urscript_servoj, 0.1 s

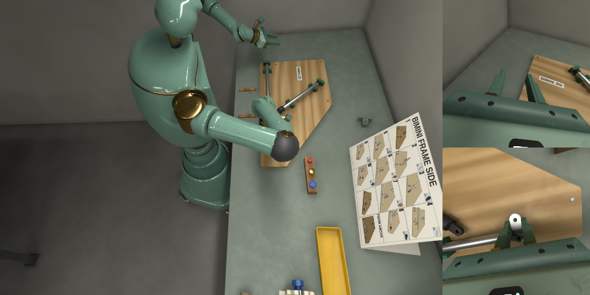R joints 96 42 -122 130 78 -85 -42, 372 -187 33, 25 -7 -97, -26 -97 0, 22. L joints 79 70 -101 123 18 -66 -75, 536 321 131, 89 5 -45, -1 -99 -13, 41. Torso joints 366. Base. Camera 133 -798 1026, -1 53 -85, 97 -20 -14
servoj([1.6829, 0.7364, -2.1258, 2.2765, 1.3683, -1.4848, -0.7389]) # right
rq_move(205) # right
servoj([1.3777, 1.2162, -1.7666, 2.1545, 0.3084, -1.1499, -1.3058]) # left
rq_move(161) # left
set_torso([0.366])
set_base([0.000, 0.000, 0.0000])

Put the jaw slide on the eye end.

servoj([1.6781, 0.6790, -2.1110, 2.2445, 1.3921, -1.4913, -0.7151]) # right
rq_move(254) # right
servoj([1.3773, 1.2166, -1.7670, 2.1517, 0.3066, -1.1459, -1.3063]) # left
set_base([0.000, 0.000, 0.0001])
